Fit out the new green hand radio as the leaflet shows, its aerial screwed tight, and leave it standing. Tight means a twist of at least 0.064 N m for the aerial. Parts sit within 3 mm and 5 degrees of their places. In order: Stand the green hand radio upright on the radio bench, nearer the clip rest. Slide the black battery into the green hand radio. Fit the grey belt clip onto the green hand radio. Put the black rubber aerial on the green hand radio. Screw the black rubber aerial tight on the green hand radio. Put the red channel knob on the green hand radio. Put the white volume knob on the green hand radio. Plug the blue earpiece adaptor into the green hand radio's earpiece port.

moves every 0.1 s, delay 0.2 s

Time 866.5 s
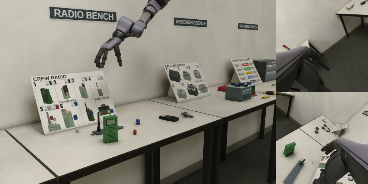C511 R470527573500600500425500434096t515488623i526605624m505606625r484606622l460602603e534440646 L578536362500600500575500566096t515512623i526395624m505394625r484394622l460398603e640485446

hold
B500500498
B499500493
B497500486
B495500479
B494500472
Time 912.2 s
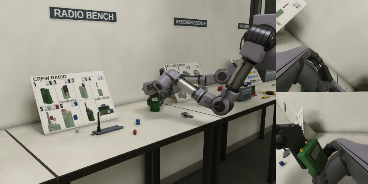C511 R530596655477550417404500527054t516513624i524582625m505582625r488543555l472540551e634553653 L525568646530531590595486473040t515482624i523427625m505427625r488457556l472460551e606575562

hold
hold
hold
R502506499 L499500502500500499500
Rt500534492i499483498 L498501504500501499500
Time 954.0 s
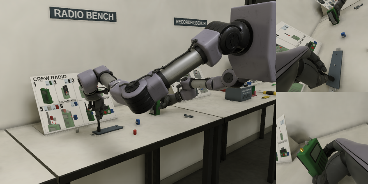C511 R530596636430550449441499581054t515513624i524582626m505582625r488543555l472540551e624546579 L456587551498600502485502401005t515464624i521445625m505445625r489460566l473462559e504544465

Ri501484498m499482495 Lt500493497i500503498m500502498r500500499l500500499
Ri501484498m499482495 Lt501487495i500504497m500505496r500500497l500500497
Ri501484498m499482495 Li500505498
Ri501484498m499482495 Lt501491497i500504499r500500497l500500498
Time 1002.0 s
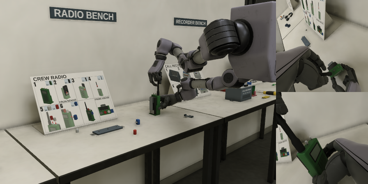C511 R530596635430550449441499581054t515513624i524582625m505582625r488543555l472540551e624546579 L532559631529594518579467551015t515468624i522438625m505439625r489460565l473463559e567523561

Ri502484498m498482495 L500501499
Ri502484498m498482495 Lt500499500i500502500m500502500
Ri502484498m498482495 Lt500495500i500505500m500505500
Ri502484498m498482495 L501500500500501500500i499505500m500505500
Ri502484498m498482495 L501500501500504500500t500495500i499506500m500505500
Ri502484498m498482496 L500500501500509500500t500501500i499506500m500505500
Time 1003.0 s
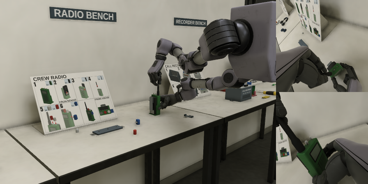C511 R530596636430550449441499581054t515513624i524582625m505581625r488543555l472540551e624545579 L532559631533594509590466528005t515465625i521446626m505446626r489460565l473463559e568527560

Ri502484498m498482496 L501500503501559500500t501481493i499510496r500500497l500500497
Ri502484498m498482496 L503501503501560500500m500509496r500500497
Ri502484498m498482495 L503500502501559499500m500508496r500500497l500500498
Ri502484498m498482495 L503500501501559499500r500500497l500500498
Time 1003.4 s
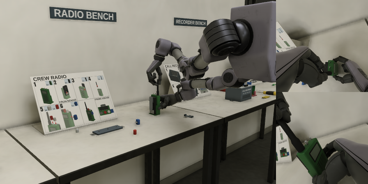C511 R530596636430550449441499581054t515513624i524582625m505581625r488543555l472540551e624545579 L532559632529594482581466452000t516461624i521445625m505446624r489460562l473463556e568533558

Ri502484498m498482495 L503500501501559499500
Ri502484498m498482496 L504500500500558499500i499511496r500499497l500499498
Ri502484498m498482496 L504500499500560499500
Ri502484498m498482495 L504500499500559499500
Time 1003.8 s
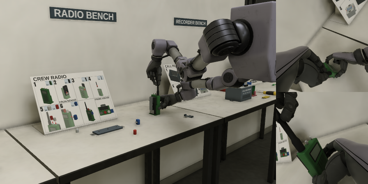C511 R530596636430550449441499581054t515513624i524582625m505581625r488543555l472540551e624545579 L532559632506594467518466408000t516461624i521445625m505447625r489460559l473463554e564532557

R500501499i502484498m498482495 L503500498500559499500r500499499l500499498
Ri502484498m498482495 L503500497500560499500
Ri502484498m498482496 L501500496500559499500
Ri502484498m498482496 L501500496500556499500r500498499l500499499
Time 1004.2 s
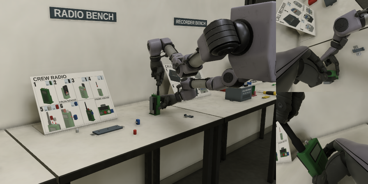C511 R530596636430550449441499581054t515513624i524582625m505581625r488543555l472540551e624546579 L533559631479594473442466426000t516461624i521445625m505447625r488459557l473461552e559525559

Ri502484498m498482496 L501500498500537499500
Ri502485498m498482495 L501500499500517499500
Ri502485498m498482495
Ri502485498m498482495 L500500499t500488496i499508497m500505498
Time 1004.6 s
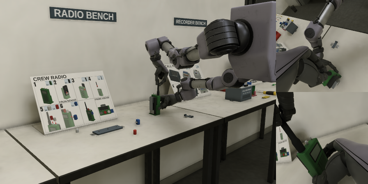C511 R530596636430550449441499581054t515513624i524582625m505581625r488543555l472540551e624546579 L533559631469595491409467475000t516461624i521445625m505447624r488457556l472460551e557518562

Ri502485498m498482496 L500500499499499500500t500491497i500506498m500504499
Ri502485498m498482496 L500500500499497500500t500496499i500502499m500501499
Ri502485498m498482496 L500500500500492500500t500499500i500499500m500499500
Ri502484498m498482495 L500500501500474501500t500500499
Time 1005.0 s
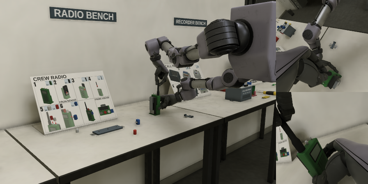C511 R530596636430550449441499581054t515513624i524582625m505581625r488543555l472540551e624546579 L533559631469595491408468476001t517462624i521445626m505447625r488457556l472460551e556517562

Ri502484498m498482495 L500500502499455501500m500499500
Ri502484498m498482495 L499501503499444500500t500500499i500499500
Ri502484498m498482495 L498500503500440500500t500502500i500497500m500497500
Ri502485498m498482495 L497500502500440501500t500503500i500495500m500495499
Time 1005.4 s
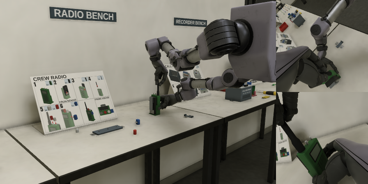C511 R530596636430550449441499581054t515513624i524582625m505581625r488543555l472540551e624546579 L533559631475594478428467439005t516464624i521443626m505445625r488457556l472460551e558525560

Ri502485498m498482496 L497500502499440501500t500503500m500496500
Ri502484498m498482495 L497501501499441501500m500497500r500501502l500501502
Ri502484498m498482495 L498500500499441501500r500502506l500501504
Ri502485498m498482495 L498501499499441501500t499500501r500503506l501502505
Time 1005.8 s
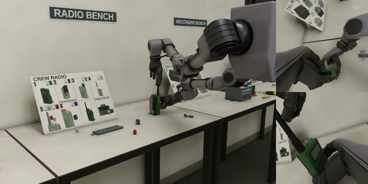C511 R530596636430550449441499581054t515513624i524582625m505581625r488543555l472540551e624546579 L532559632501594466500466406013t516467624i522439626m505441625r488457556l472460551e563532558

Ri502484498m498482495 L497500499500440501500r500502506l500502505
Ri502484498m498482496 L498501498499442501500m500499501r500501505l500501504
Ri502484498m498482495 L498500497499440501500l500500503
Ri502484498m498482495 L499500497499439501500
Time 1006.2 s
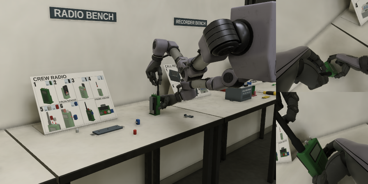C511 R530596636430550449441499581054t515513624i524582625m505581625r488543555l472540551e624546579 L532559632526594477570466437014t515467625i522438626m505439625r489460563l473463557e568533558

Ri502485498m498482495 L499500496499441501500t500501500
Ri502484498m498482495 L500500496499441500500
Ri502484498m498482495 L500500496500443500500
Ri502484498m498482495 L500500497500461501500
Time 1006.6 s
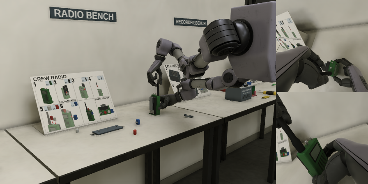C511 R530596636430550449441499581054t515513624i524582625m505581625r488543555l472540551e624546579 L532559631534594503593466512015t515468625i522438626m505438626r489460566l473462559e568527560

Ri502485498m498482496 L500500499499484501500
Ri502485498m498482496
Ri502484498m498482495 L500500500
Ri502485498m498482495 Lt500497500i500503500m500502500
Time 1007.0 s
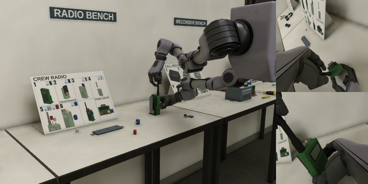C511 R530596636430550449441499581054t515513624i524582625m505581625r488543555l472540551e624546579 L532559631528594517579467552015t515468625i522438626m505438626r489460566l473462559e567523562

Ri502484498m498482495 Lt500494500i499506500m500506500
Ri502484498m498482495 L499500499500502499500t500494500i499506500
Ri502484498m498482495 L499500499500504499500t500494499i499507499m500506499
Ri502485498m498482495 L499500500500509500500t500499499i499506499m500506499
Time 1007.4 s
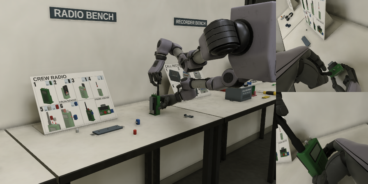C511 R530596636430550449441499581054t515513624i524582625m505581625r488543555l472540551e624546579 L532559631529594517579467551008t515465625i521442626m505442626r489460566l473462559e567523561

Ri502485498m498483496 L500501501501526500500t500494498i500503499m500502499
Ri502485498m498483496 L500501503501546499500t501486495i500506497m500504497r500500498l500500498
Ri502485498m498482496 L500500503501556499500t501482494i499507497m500504497r500500497
Ri502484498m498482495 L501500503501559500500t501482494i499508497m500506497r500500497l500500497
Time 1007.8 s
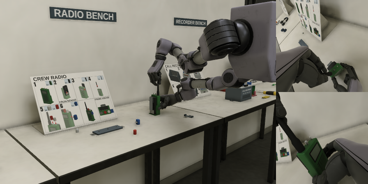C511 R530596636430550449441499581054t515513624i524582625m505581625r488543555l472540551e624546579 L532559631533594510589466529004t515464625i521445626m505446625r489460566l473462559e568527560

Ri502484498m498482495 L502500503501560500500t501482493i499510496m500507496r500500497
Ri502484498m498482495 L502500503501559500500t501481493i499511496m500509496r500500497l500500498
Rt501534492i502484498m498482495 L502500502501561499500t500483493i499510496m500508496r500500497l500500498
Ri502484498m498482495 L503501501501560499500t500481492i499511495r500499497l500500498
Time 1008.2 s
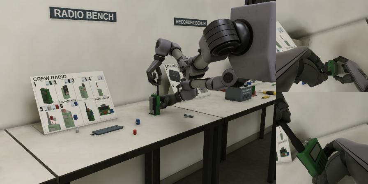C511 R530596636430550449441499581054t515513624i524582625m505581625r488543555l472540551e624545579 L532559632529594482581466453001t516461624i521445625m505446625r489460561l473462556e568533558

Ri502484498m498482496 L504501501501560499500r500499497l500499498
Ri502484498m498482496 L504500500500560499500i499511496l500499498
Ri502484498m498482495 L504500499500559499500t500481493r500499498l500499498
Ri502484498m498482495 L504500498500560499500
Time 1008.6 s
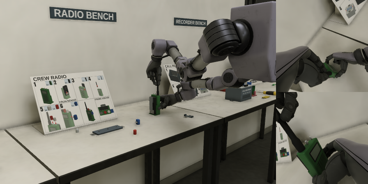C511 R530596636430550449441499581054t515513624i524582625m505581625r488543555l472540551e624545579 L532559632506594467518466408000t516461624i521445625m505447624r488459558l473462553e564532557

Ri502484498m498482495 L503500498500559498500
Ri502484498m498482495 L503500497500560498500r500499499l500499499
Ri502484498m498482495 L502500496500560499500
Ri502484498m498482495 L502500495500558499500
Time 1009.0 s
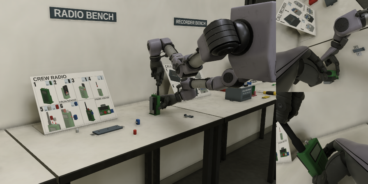C511 R530596636430550449441499581054t515513624i524582625m505581625r488543555l472540551e624545579 L533559631480594473443467425000t516461624i521445626m505447625r488458556l473461552e558525559

Ri502484498m498482495 L501500497499539499500
Ri502484498m498482495 L500500498499516500500
Ri502485498m498482496 Lt499485494m500506497l500499500
Ri502485498m498482496 Lt499488495i499510496m500504498
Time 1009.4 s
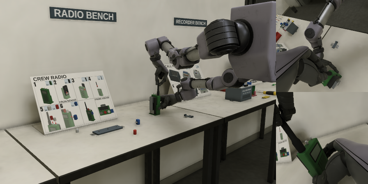C511 R530596636430550449441499581054t515513624i524582625m505581625r488543555l472540551e624546579 L533559631469595491409468475000t516460624i521445626m505447625r488457555l472460551e557518561

Ri502484498m498482495 Lt499490496i499508497
Ri502485498m498482495 L501500500499497500500t500496499i500503499m500501499
Ri502485498m498482495 L501500500499492500500t500499500i500499500m500499500l500501500
Rt502534492i502485498m498482495 L501500501499475500500t501500500
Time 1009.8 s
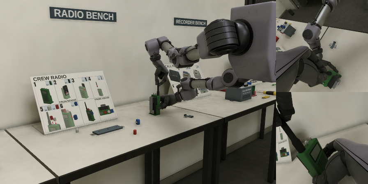C511 R530596636430550449441499581054t515513624i524582625m505581625r488543555l472540551e624546579 L533559631469595491409468476001t516461624i521445626m505447624r488457555l472459551e557518561

Ri502485498m498482495 L500500502499455501500t500500499i500499500m500499500
Ri502485498m498482495 L499501503499443501500i500499500m500499500
Ri502485498m498482495 L498500503500440500500t500501500i500497500m500497500
Ri502484498m498482495 L498500502500441500500t500504500i501494500m500494500r500501503l500501502
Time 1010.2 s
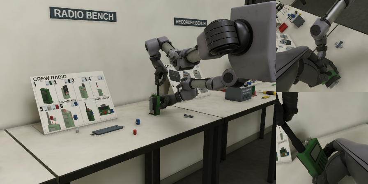C511 R530596636430550449441499581054t515513624i524582625m505581625r488543555l472540551e624546579 L533559631475594477428466439005t516464624i521443626m505445625r488457555l472460551e558525560

Ri502484498m498482495 L497500501499440501500t500505500r500502506l500501504
Ri502484498m498482495 L497501501499440501500t500503500i500498500r500502508l500501504
Ri502484498m498482495 L497500500499439501500l500501505
Ri502485498m498482495 L497500499499441501500r500500504l500501504
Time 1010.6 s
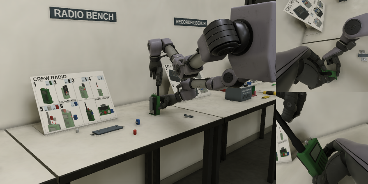C511 R530596636430550449441499581054t515513624i524582625m505581625r488543555l472540551e624545579 L532559631501594466499466406015t515468624i522437626m505439625r488459560l473461554e563532558

Ri502484498m498482495 L497500499499441501500l500501503
Ri502484498m498482495 L498501498499440501500r500500502l500500502
Ri502484498m498482495 L498501497499440501500
Ri502484498m498482495 L499500497499441501500
